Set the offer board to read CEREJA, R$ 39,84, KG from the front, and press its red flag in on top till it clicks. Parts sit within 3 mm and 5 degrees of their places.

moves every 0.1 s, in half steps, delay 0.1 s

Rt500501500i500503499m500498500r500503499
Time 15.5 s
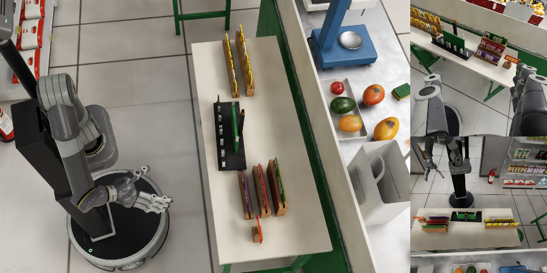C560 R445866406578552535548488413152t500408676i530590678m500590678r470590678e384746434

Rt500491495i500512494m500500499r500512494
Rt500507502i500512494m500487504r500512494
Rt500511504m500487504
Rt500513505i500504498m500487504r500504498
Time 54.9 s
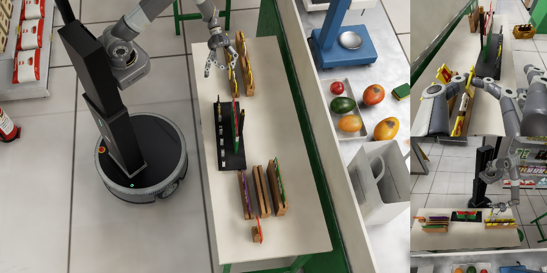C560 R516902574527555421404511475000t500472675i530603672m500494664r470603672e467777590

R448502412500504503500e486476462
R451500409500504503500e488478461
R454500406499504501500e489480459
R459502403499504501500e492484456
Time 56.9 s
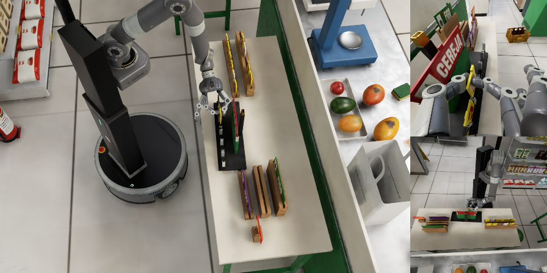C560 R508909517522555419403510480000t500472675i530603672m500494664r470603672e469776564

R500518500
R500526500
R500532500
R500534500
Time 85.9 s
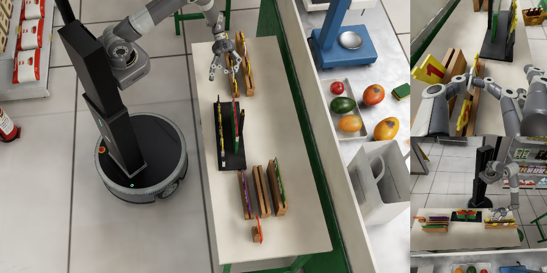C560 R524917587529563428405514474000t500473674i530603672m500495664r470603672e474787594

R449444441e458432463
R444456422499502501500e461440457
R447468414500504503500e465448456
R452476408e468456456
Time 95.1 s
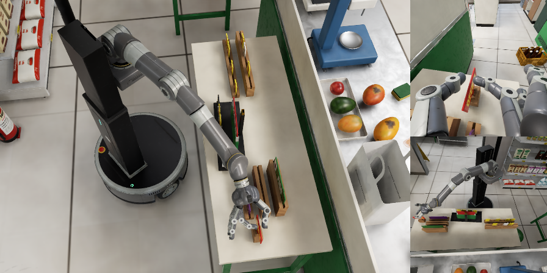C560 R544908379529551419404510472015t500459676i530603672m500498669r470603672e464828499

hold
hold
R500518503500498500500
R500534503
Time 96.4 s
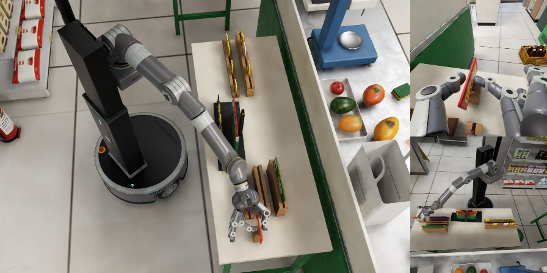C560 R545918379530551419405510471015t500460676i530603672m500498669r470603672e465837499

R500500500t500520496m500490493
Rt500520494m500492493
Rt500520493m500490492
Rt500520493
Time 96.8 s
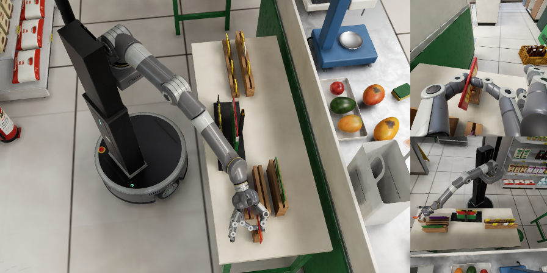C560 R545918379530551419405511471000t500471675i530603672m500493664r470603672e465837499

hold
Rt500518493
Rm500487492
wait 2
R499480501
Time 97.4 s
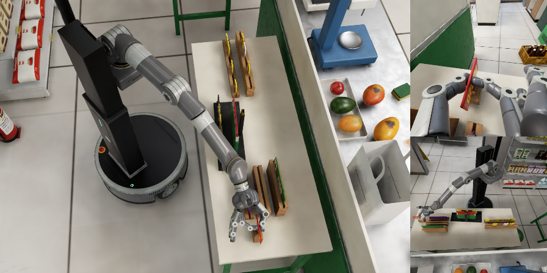C560 R545918379530551419405511471000t500473675i530603672m500494664r470603672e465837499

R500462503
R499454516
R497460535
R496464560
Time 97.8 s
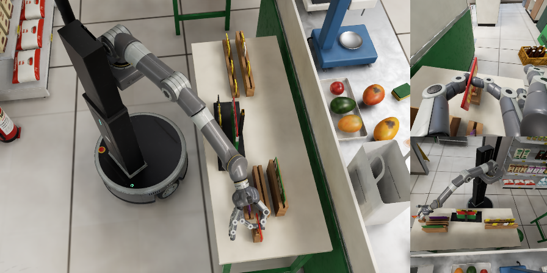C560 R545910381530551419405511471000t500473675i530603672m500494665r470603672e466825502

R492466581
R490466595500504500500
R490470601e506414552
R490474604500504503500e501422554
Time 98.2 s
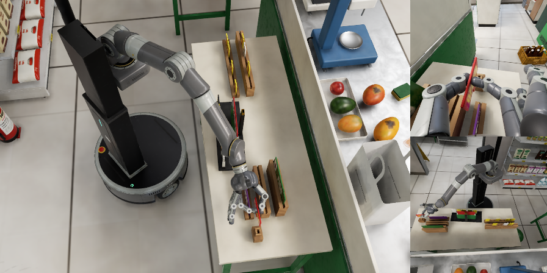C560 R543903400530550419405511472000t500473675i530603672m500494665r470603672e469805514

R491474602e501432554
R493472603500504503500e500436555
R493472603
R491472602501504501500
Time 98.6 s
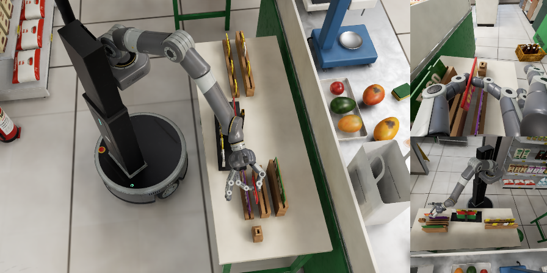C560 R541897422528551418404510473000t500473675i530603672m500494665r470603672e469790526

R491472602501506501500
R491470602
R491470602499504501500
R493468601499506501500e486460553
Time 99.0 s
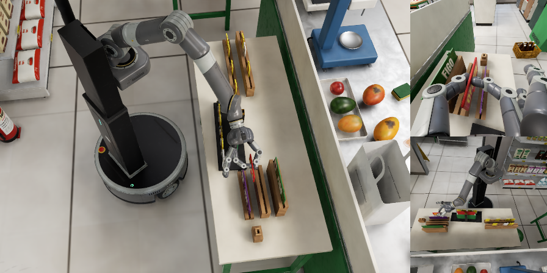C560 R539890444526551418404510476000t500473675i530603672m500494665r470603672e467779539

R493466601
R493464601500504503500
R493464601500504503500
R493464601500504503500
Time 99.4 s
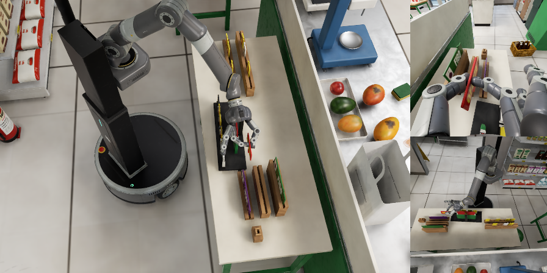C560 R537883466523551417403509478000t500473675i530603672m500494665r470603672e462770551

R493464598
R493464601500504500500e476472540
R493464601
R493468595
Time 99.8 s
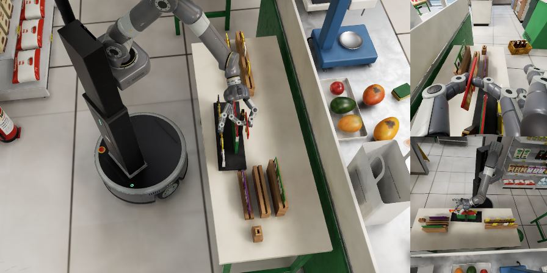C560 R535875488522551417402509480000t500473675i530603672m500494665r470603672e456763560

R494472588
R495484572500502503500
R497494555
R498508531
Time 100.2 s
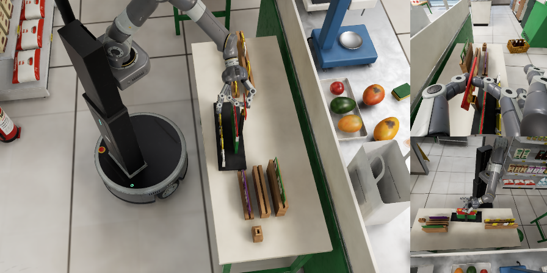C560 R533870506521551417402508480000t500473675i530603672m500494665r470603672e453761567

R500516511
R500512500
hold
hold
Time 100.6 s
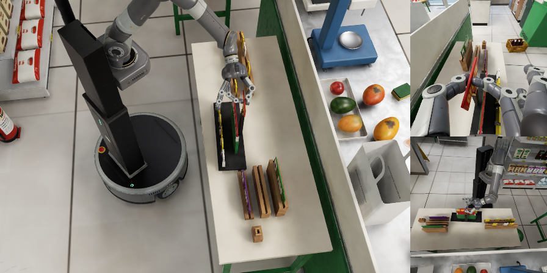C560 R533872508520551416402508481000t500473675i530603672m500494665r470603672e454762568

R500504500500500497500
R501510499
R501514499
R500516500
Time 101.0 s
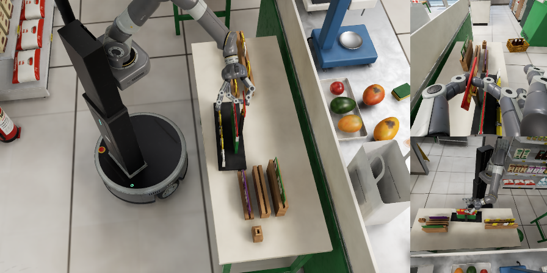C560 R533874508521551416402509481000t500473675i530603672m500494665r470603672e455763568

R499518501
R499518501
R501516501
R501512501
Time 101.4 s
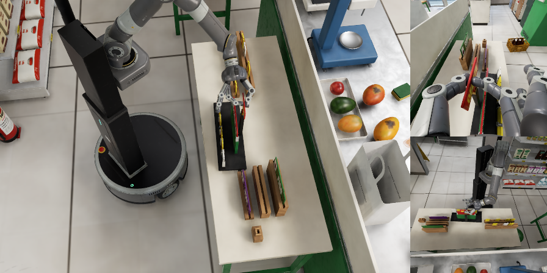C560 R533877508521551416402509481000t500473675i530603672m500494665r470603672e458765568

R500508500
R500508500e503502491
R500508500
R500508500
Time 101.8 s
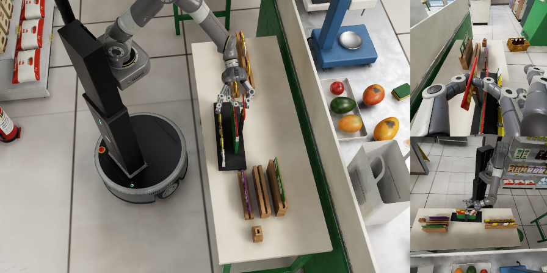C560 R533879508521550416402509481000t500473675i530603672m500494665r470603672e459765567

hold
hold
R500504500t500469501i500452506m500550513r500452506
R500502500t500451499i500460506m500584510r500460506
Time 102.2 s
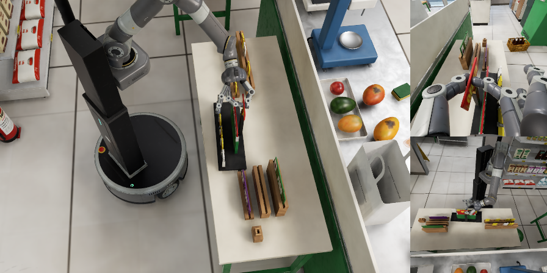C560 R533879508521551416402509481006t500470675i530591676m500500668r470591676e459765567

Rt500444498i500481502m500591504r500481502
R500492500t500462497i500512499m500542499r500512499
R497476503t500474499i500517501m500521500r500517501
R495460509t500488502i500515500m500510502r500515500
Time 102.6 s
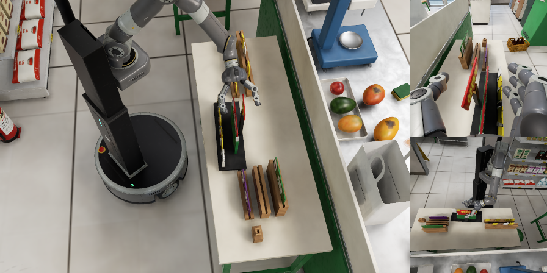C560 R533877508521551416402509481143t500415675i530579679m500582677r470579679e457764568

R488442524t500491501
R480430542t500498501i500507499r500507499
R473430554t500498500
R470438560
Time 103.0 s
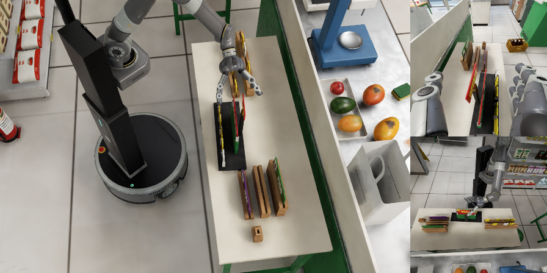C560 R529863517522551417402509480152t500408676i530590678m500590678r470590678e446756570

R473452554
R479466543
R485478530
R492488520
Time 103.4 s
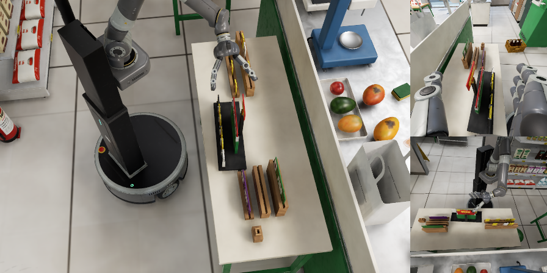C560 R524855526522551417402509480152t500407676i530590678m500590678r470590678e437752573

R496496510
hold
R500500500
hold
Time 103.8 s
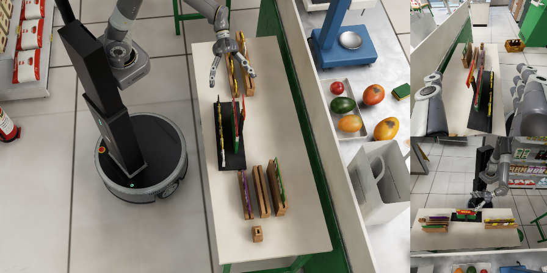C560 R523854528521551416402509481152t500407676i530590678m500590678r470590678e437752574

hold
hold
hold
hold
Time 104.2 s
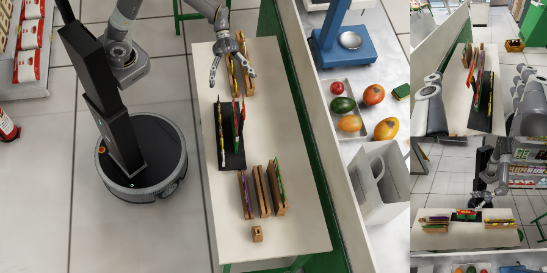C560 R523854528521551416402509481152t500407676i530590678m500590678r470590678e437752574

hold
hold
hold
hold
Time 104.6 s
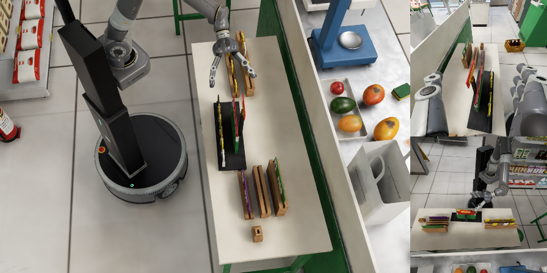C560 R523854528521551416402509481152t500407676i530590678m500590678r470590678e437752574

done
